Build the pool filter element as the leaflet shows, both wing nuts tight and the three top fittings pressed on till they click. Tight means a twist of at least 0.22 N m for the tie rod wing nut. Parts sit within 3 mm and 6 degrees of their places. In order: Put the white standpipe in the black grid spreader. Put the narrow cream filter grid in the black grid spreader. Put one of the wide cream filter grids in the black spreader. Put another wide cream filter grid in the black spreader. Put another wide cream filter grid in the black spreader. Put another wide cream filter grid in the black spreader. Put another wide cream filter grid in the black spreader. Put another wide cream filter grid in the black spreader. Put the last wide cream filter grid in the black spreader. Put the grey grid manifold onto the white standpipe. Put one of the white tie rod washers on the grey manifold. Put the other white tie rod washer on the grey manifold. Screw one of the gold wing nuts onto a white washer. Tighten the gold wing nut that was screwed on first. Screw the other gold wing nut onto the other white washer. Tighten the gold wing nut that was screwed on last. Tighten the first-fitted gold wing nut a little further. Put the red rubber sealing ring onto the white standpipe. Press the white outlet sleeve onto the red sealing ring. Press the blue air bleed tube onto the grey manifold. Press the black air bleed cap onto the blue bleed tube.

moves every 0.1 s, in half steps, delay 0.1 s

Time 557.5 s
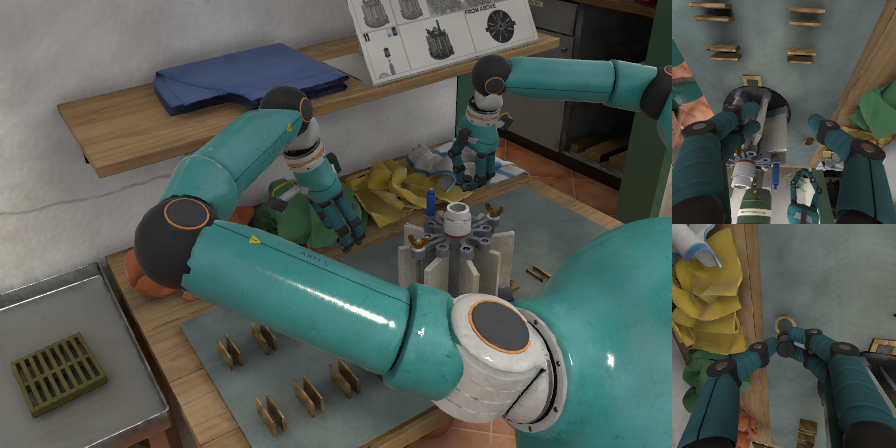C532 R559647526489598518556522420008t500486645i512512647m488511647e639601507 L496634462526595516449499586053t500536645i512465647m488465647e459583382

R481432449493502495500
R482436449493502495500
R481434449491502496500
R480434447491502496500
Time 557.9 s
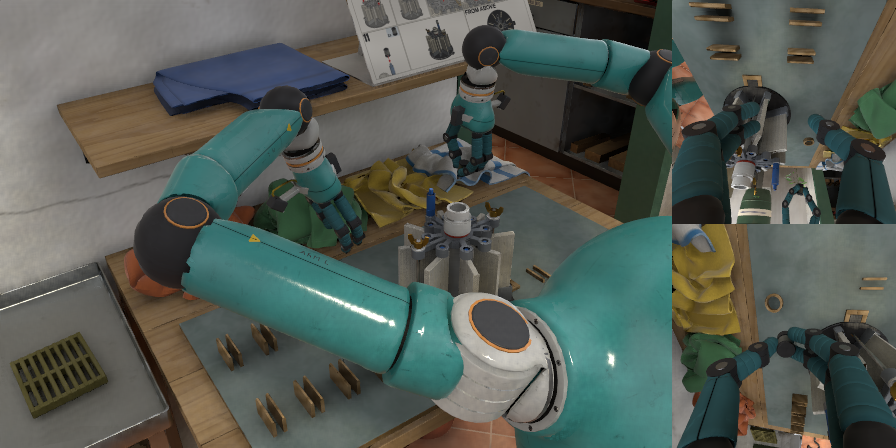C532 R554631513492599512555515418008t500486645i512512647m488511646e630591505 L496634462526595516449499586053t500536645i512465647m488465647e459583382

R478436446493502495500e461454482
R469452441492502493500e458448477
R459470437490504494500e448464479
R452482433491504496500e442480480
